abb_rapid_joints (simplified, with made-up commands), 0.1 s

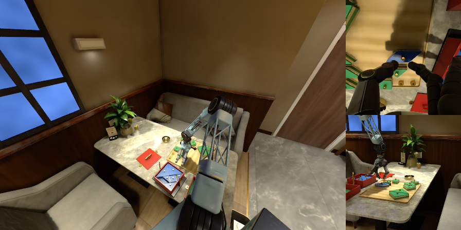R joints 62 60 28 105 -55 30 -107, 547 -405 105, 0 0 -100, -36 93 0, 24, tips 0 -25 176, 30 122 159, 0 23 178, -30 125 157. Torso joints 660. Base. Camera 12 150 1081, 67 -50 -55, -60 -80 0
MoveAbsJ [61.8,59.8,28.3,104.9,-54.7,30.1,-106.9], v10, fine, tool0;
g_MoveTo 24.2;
Set_thumb [0.0,-24.9,175.5];
Set_index [30.3,122.1,159.3];
Set_middle [0.0,22.6,178.0];
Set_ring [-30.3,124.8,156.9];
Set_torso [659.7];
Set_base [0.0,0.0,0.0];

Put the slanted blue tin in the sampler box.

MoveAbsJ [61.4,60.4,27.9,104.5,-55.0,29.7,-106.6], v30, fine, tool0;
g_MoveTo 21.7;
Set_thumb [0.0,-22.9,175.5];
Set_index [30.3,125.7,155.8];
Set_middle [0.0,20.6,178.0];
Set_ring [-30.3,125.3,156.1];
